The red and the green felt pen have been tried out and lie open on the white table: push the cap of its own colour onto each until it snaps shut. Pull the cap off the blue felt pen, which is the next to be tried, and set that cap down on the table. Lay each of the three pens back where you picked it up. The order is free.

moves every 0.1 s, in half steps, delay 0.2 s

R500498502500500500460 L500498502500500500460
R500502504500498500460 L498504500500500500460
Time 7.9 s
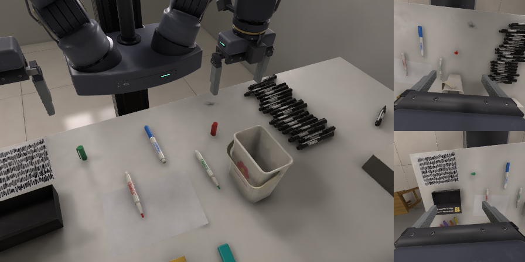C546 R428579330500600500589500546110e400504401 L528589376500600500589500546110e527507451

R501508508500492500460 L492512497498500500460
R504518515500484500460 L485526490496500498500
R507528521500474500460 L476542481494500497460
R509536525500468500461 L469558474492500497460
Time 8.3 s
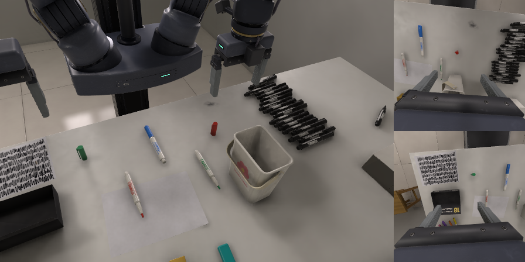C546 R428581331500600500586500551073e400504402 L527591375501600499589500546090e526508450

R510542530500464500500 L464568469491500495460
R510544532500462500500 L460572467489500495472
R510544532500462500500 L458570466489500495500
R510542530500462500500 L460570469489500495500
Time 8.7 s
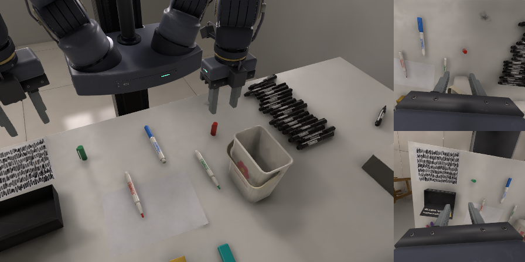C546 R430590336500600500571500571034e399503402 L520605368504600493589500546034e523511442

R510544530500462500500 L461568471491500495500
R510544532500462500500 L469558474490500497500
R510542532500464500500 L476540481492500497500
R510542532498462500500 L485524490
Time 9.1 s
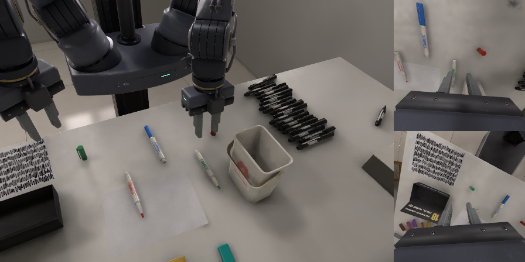C546 R432598341500600500552500586034e398504402 L513618362507599488589500546033e519514435

R510544530500462500500 L493512495498500500500
R510544530500462500500
R512544530500462500500
R510540530500464498500
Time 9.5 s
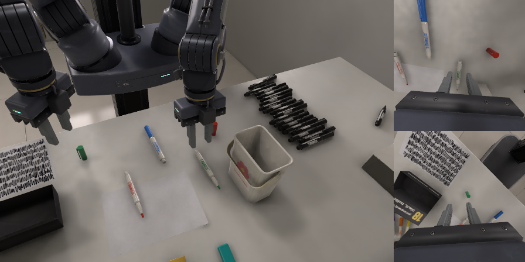C546 R434609348500600500524500597034e399504400 L510622360508599485589500546033e516517430

R509538527500466498500
R507532523500472500500
R506520517498482500500
R505510511498490500500
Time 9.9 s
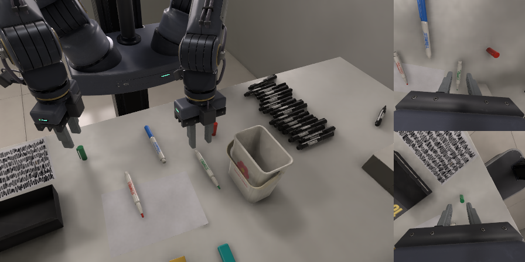C546 R436617353500600501500499600034e400506398 L510622360508599485589500546033e516517430

R501504506500496500500
hold
L500500502
hold
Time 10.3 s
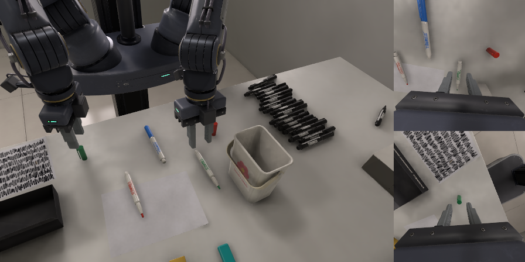C546 R437619354500600500495500600034e400506398 L510622360508599485589500546033e516517430

hold
hold
R502496502 L500498504
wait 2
R500498504
hold
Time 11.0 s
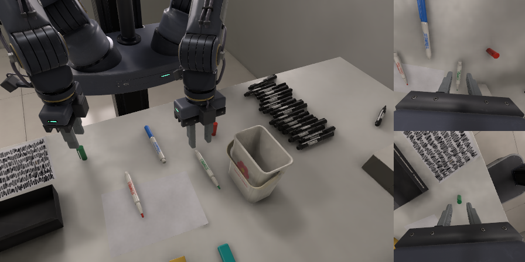C546 R437618354500600500495500600034e400506398 L510622360508599485589500546033e516517430

R500500502
R500508502500498500500 L502508500
R500520502500496500500 L502520498
R502534502500494500500 L502534496
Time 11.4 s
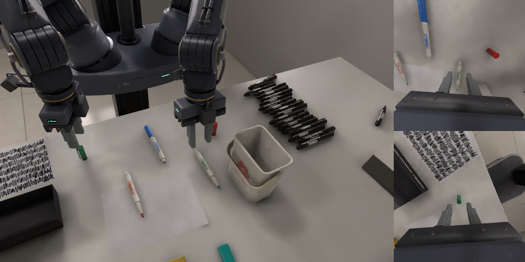C546 R437619354500600500495500600034e400506398 L510622360508599485589500546033e516517431

R502542502500494500500 L503540494
R500542504 L505542495
R500538504 L504538497
R500530502 L504530499
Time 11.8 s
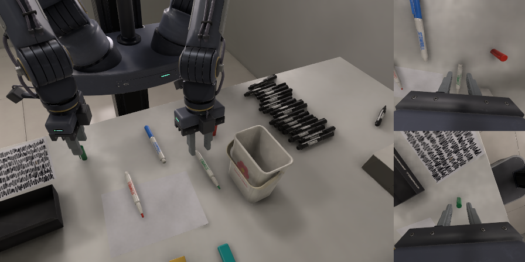C546 R437627354500600501491499600034e403509392 L511631358508599485589500546033e516521426

R500522502 L502520498
hold
L500502502
R502498502498500500466 L500498502498500500466
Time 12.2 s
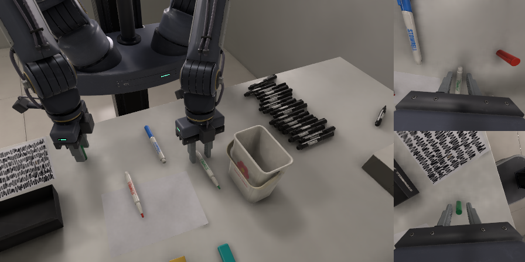C546 R437632354500600501491499600034e405511389 L511636358508599485589500546033e516524423

hold
hold
hold
hold
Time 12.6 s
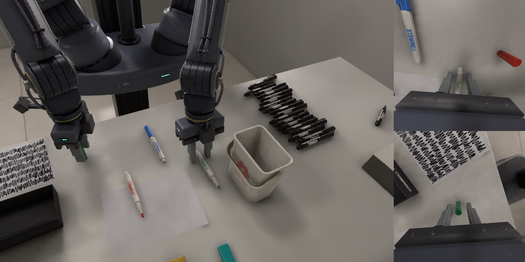C546 R437632355500600500491500600034e405511389 L511636358508598484589500546018e515524423

hold
hold
hold
R500484502 L500484502
R500470502502500500500 L500472502500502500500
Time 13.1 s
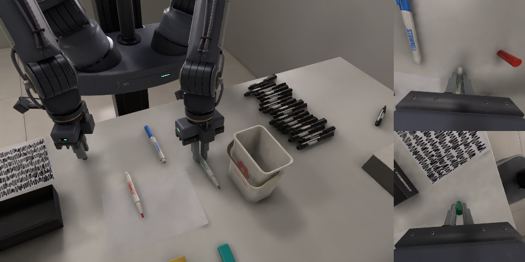C546 R437632354500600500491500600014e405511389 L511636358508598484589500546012e515524423

R502456502510508497500 L500470502494512501500
R506452503519516494500 L500482500490524501500
R516452498525522491500 L500486498486532502500
R529458492528524489500 L496486498486534502500
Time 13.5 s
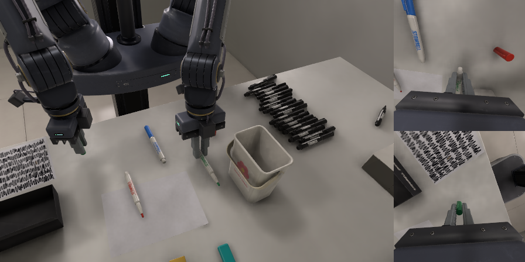C546 R437626355501600505495495600014e403509392 L511631358507598481591502541012e516522426

R538464487530524488500 L498482498483534504500
R542468483528524487500 L496484498485536504500
R545470481528524489500 L498484500486536502500
R547470478528524489500 L496484500484536502500
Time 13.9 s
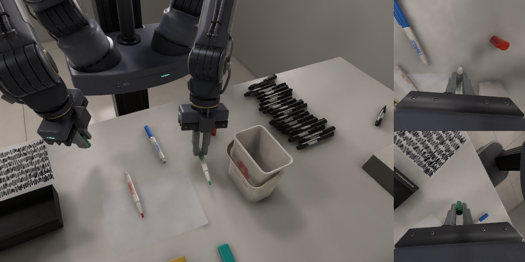C546 R443618352511597523510476597014e401511389 L511629357499595470598506518012e522520430

R547472478528524489500 L494484501483534504500
R549470476530524490500 L494484503485536504500
R549468476530524490500 L494486503485536504500
R547470478528524489500 L492488503485534504500
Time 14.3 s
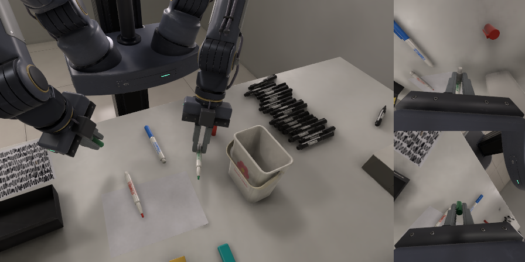C546 R453612347523589539524456587014e403516382 L509626357489592462599509491012e531520435

R547470478528524489500 L489488505483534504500
R549468476528524489500 L489486507484536502500
R550468474528524489500 L489486507484536502500
R547470476528524489500 L487488508485534504500
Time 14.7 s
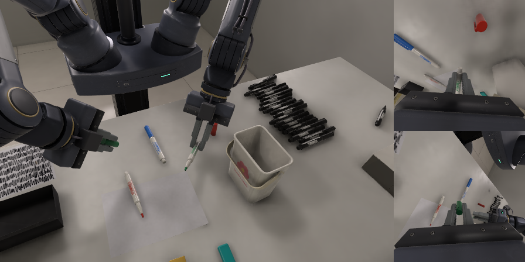C546 R463605342537578551534438571014e407524375 L508623357476587456594508466012e542523440

R545474479528524489500 L487488508485534504500
R544478487528524489500 L487488508485536504500
R542490501526524489500 L489488511486534502500
R541502513524522489500 L489490509486530502500
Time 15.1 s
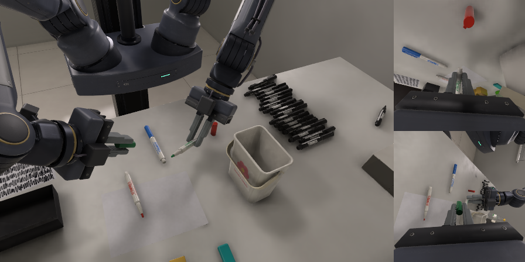C546 R473600337551564558539423551014e409532369 L505621358464581455582505443012e553529444

R532506516519516492500 L491492507490524503500
R521506513513510496500 L495494505492516503500
R509504509 L498496504
hold
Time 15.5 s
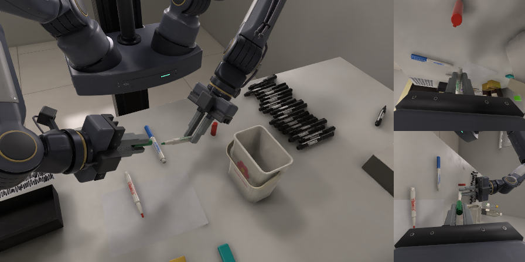C546 R480600339562551559540414532014e409535366 L503619360453577456569501428012e562538448

R498498502500502500500
hold
hold
R511502509
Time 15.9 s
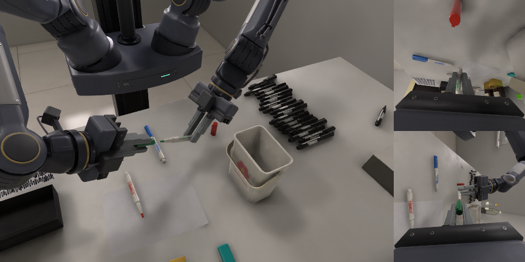C546 R481601339564550559540413530014e409535366 L503619360452576456568500426012e563539448

R524508517498498500500
R529514524
R527518526498500502500
R525518527
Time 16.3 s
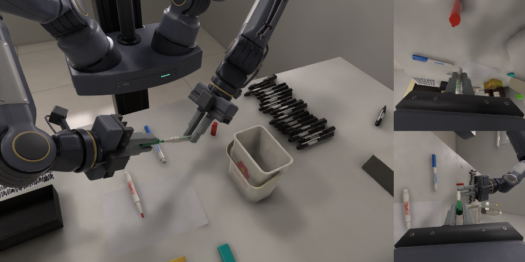C546 R485602342563550559540414531014e410535366 L503619360452576456568500426012e563539448

R525516525
R523514523
R518510518
R514508516
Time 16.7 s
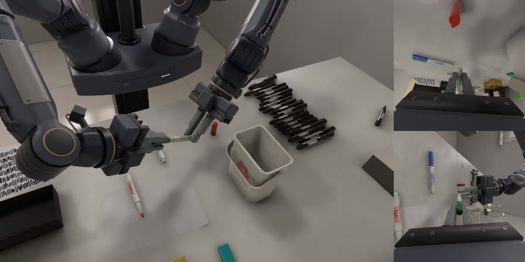C546 R489606346563551558541414531014e412535366 L503619360452576456568500426012e563539448

R512506514
R510504513
hold
R503496504
